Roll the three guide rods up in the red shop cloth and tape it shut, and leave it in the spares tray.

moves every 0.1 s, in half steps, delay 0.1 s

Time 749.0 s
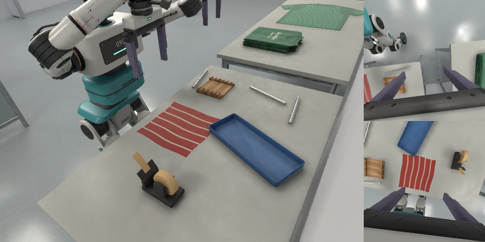C539 R463591434500600499444499417128e405558403 L530605589499600500556501583128e500566525

hold
B501500496
B503500486
B506500473
L501500496 B508500460
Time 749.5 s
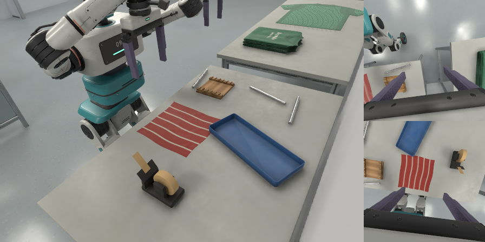C539 R461591432500600499442499419128e403558403 L532605584499600499558501581128e501566523

B511499449
R498500498 B513499439
B514499432
L500500498 B515499427
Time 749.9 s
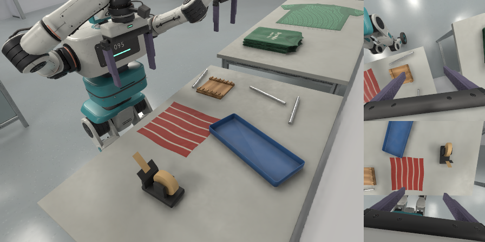C539 R450591419500600499429499429128e389558400 L545605557498600500571501571128e504566504

R498500500 B516499425
L500498498 B515499426
B514499429
B513499435
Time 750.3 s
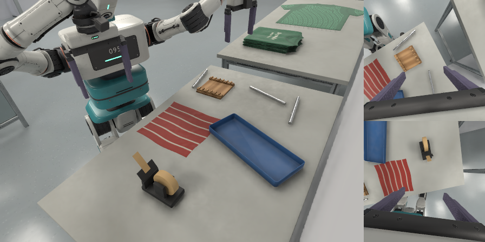C539 R431591404499600499415499447128e367558399 L555605517498600500585501553128e503566476

L500500502 B512499443
B510500453
B508500465
R502498502 L501500504 B505500478
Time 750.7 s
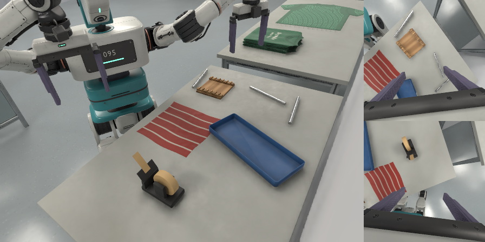C539 R416591396500600500408499461128e351558402 L556605488498600501592501538128e497566454

B502500491
R502500502 L501500504
R502500502
hold
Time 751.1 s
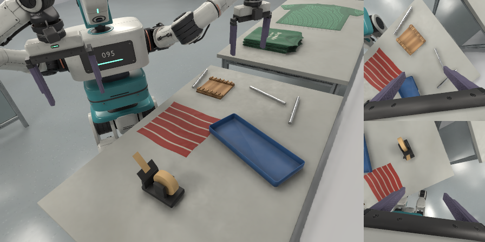C539 R413591395499600499407499464128e348558403 L556605484499600501593501536128e496566449

hold
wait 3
L500500502
L503498506504500499500
L508496513508500499500
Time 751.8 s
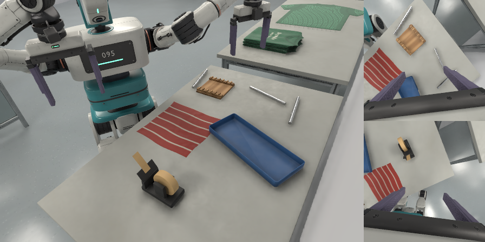C539 R413591395499600499407499464128e348558403 L556605484499600500593501536128e496566449

L512496519514500500500
L517494526518500500500e518520500
L520490532522500499500
L521486538526500499500e525528503
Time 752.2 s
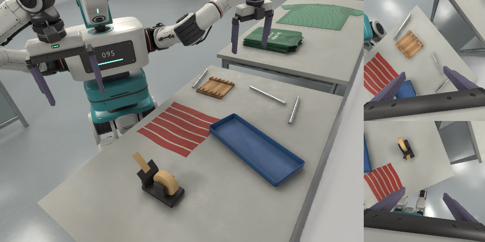C539 R413591395499600499407499464128e348558403 L559604488499599510593497536128e498568449

L524482543530498498500
L528476547536498499500e531536504
L528470549542500501500
L529466551547500502500e534544510
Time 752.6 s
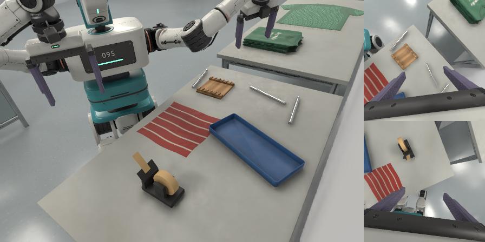C539 R413591395499600499407499464128e348558403 L564600497499595532593489535128e504575450

L531458550551498502500
L533448550557498503500e541552519
L532440544561498504500
L531436536565498506500e540560525
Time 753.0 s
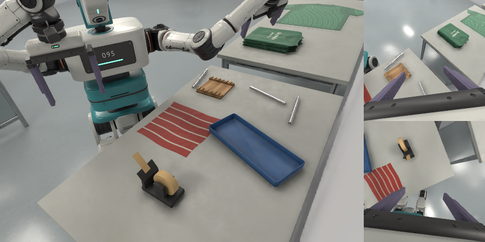C539 R413591395499600499407499464128e348558403 L571590508497575566593478530128e512584453

L531428524571498507500
L534426512578496508500e541566537
L536426495582494510500
L536428481584492511500e541560551
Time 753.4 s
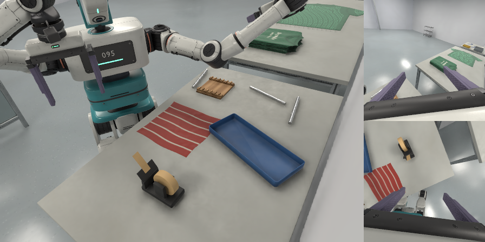C539 R413591395499600499407499464128e348558403 L578575514492531595594470518128e521597460

L538434465590490511500
L538446451596488508500
L538458439602490497500
L536470433613496481500
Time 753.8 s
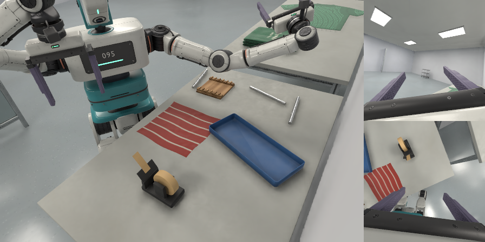C539 R413591395499600499407499464128e348559404 L586561507485465592595470505128e529609472

L527480432623508468500
L513484428628520463500
L494482408629522465500
L473486383619506468500
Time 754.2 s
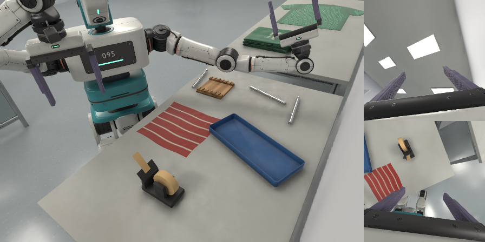C539 R414591395499600499407499464128e348559404 L592556491472409532587462468128e537616493

L456498361600478465500
L444520348576454450500
L441540354552446435500
L445554374535448425500
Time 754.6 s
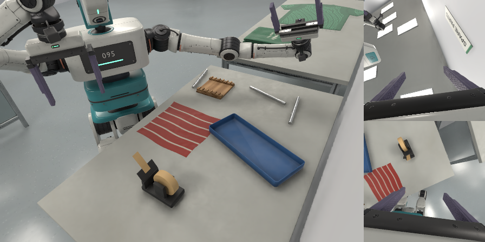C539 R414591395499600499407499464128e348559403 L584557463451423458584472454128e542609506

L454562395522456421500
L460572412516464417500
L466580424511472414500
L476590437509478410500
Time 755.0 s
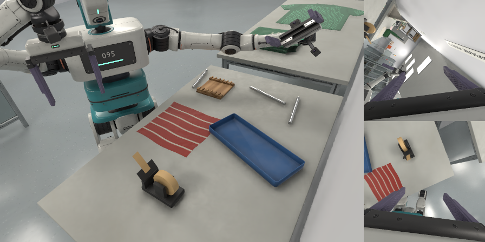C539 R413591395499600499407499464128e348559404 L574570439440467427569434472128e543605508

L486594451508486408500e502482514
L496600466509494410500
L504602481509502412500
L513602492511510414500e500486514
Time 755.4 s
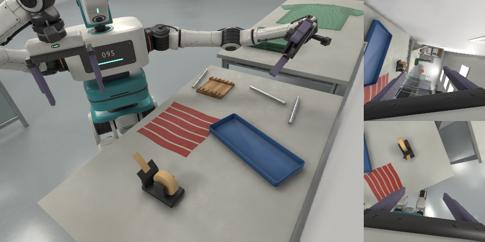C539 R414591395499600499407499464128e348558403 L570591428442514420516405472128e543601510

Re500502500 L521598503511516416500
L528592516512522420500
L531588522512526424500
L534584530513530428500
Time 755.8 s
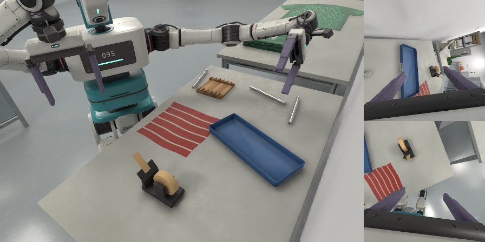C539 R414591395499600499407499464128e348558403 L574613429455554429454417467128e543598513

L539574535516534433500
L540566541518536439500
L540558541519538443500e502490512
L540552543520538449500
